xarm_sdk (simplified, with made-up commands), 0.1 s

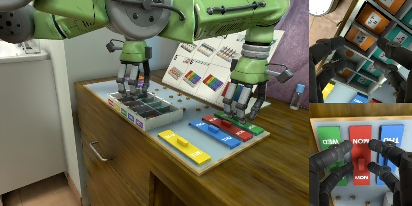R 577 -274 69, 0 0 -100, -100 0 0, 20, tips 18 -18 147, 18 18 147, -18 18 146, -18 -18 146. L 416 -13 82, 0 0 -100, 86 51 -1, 42, tips 18 29 147, 18 -29 147, -18 -29 146, -18 28 147. Base. Camera 81 -541 309, 57 73 -39, 80 -60 4
right.set_servo_cartesian([577.0, -273.8, 69.2, 179.9, 0.0, -90.0])
right.set_gripper_position(136)
right.move_thumb(18.4, -17.7, 146.5)
right.move_index(18.4, 18.5, 146.9)
right.move_middle(-18.4, 17.8, 146.4)
right.move_ring(-18.4, -18.1, 146.2)
left.set_servo_cartesian([416.0, -12.7, 82.0, -179.7, 0.0, 120.8])
left.set_gripper_position(284)
left.move_thumb(18.3, 29.1, 146.6)
left.move_index(18.4, -29.0, 146.6)
left.move_middle(-18.4, -28.6, 146.4)
left.move_ring(-18.4, 28.5, 146.6)
base.move(0.0, 0.0, 0.0)

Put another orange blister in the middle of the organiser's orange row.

right.set_servo_cartesian([577.1, -273.9, 69.0, 179.9, 0.0, -90.0])
right.set_gripper_position(135)
right.move_thumb(18.4, -17.0, 146.2)
right.move_index(18.4, 18.6, 146.8)
right.move_middle(-18.4, 18.1, 146.5)
right.move_ring(-18.4, -18.4, 146.3)
left.set_servo_cartesian([413.7, -13.0, 78.4, -179.6, 0.0, 95.3])
left.set_gripper_position(285)
left.move_thumb(18.3, 28.6, 146.6)
left.move_index(18.4, -29.1, 146.5)
left.move_middle(-18.4, -28.6, 146.5)
left.move_ring(-18.4, 28.4, 146.5)
base.move(0.0, 0.1, 0.0)
